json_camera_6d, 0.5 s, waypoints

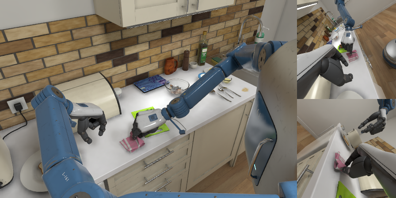R -56 199 1145, -43 57 70, -85 0 -53, 0, tips 21 62 176, 23 81 178, 9 64 90, -14 60 81, -31 59 73. L -229 158 927, 2 82 58, -66 44 -60, 20, tips 21 -37 177, 22 -96 178, 9 -62 105, -14 -57 94, -30 -55 85. Camera 1765, -2 -82 -58
{"right": {"position": [-0.056, 0.199, 1.145], "rotation": [0.305, 0.821, -0.483, -0.847, 0.002, -0.531], "gripper": 0.000, "thumb": [0.021, 0.062, 0.176], "index": [0.023, 0.081, 0.178], "middle": [0.009, 0.064, 0.090], "ring": [-0.014, 0.060, 0.081], "little": [-0.031, 0.059, 0.073]}, "left": {"position": [-0.229, 0.158, 0.927], "rotation": [0.749, 0.372, -0.549, -0.663, 0.444, -0.603], "gripper": 0.020, "thumb": [0.021, -0.037, 0.177], "index": [0.022, -0.096, 0.178], "middle": [0.009, -0.062, 0.105], "ring": [-0.014, -0.057, 0.094], "little": [-0.030, -0.055, 0.085]}}

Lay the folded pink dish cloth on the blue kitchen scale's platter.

{"right": {"position": [-0.056, 0.198, 1.145], "rotation": [0.305, 0.821, -0.483, -0.847, 0.003, -0.531], "gripper": 0.021, "thumb": [0.022, 0.038, 0.176], "index": [0.021, 0.096, 0.178], "middle": [0.009, 0.062, 0.102], "ring": [-0.014, 0.057, 0.094], "little": [-0.031, 0.056, 0.083]}, "left": {"position": [-0.229, 0.158, 0.927], "rotation": [0.749, 0.372, -0.549, -0.662, 0.444, -0.603], "gripper": 0.020, "thumb": [0.021, -0.037, 0.176], "index": [0.021, -0.096, 0.178], "middle": [0.009, -0.061, 0.105], "ring": [-0.014, -0.057, 0.094], "little": [-0.030, -0.056, 0.085]}}
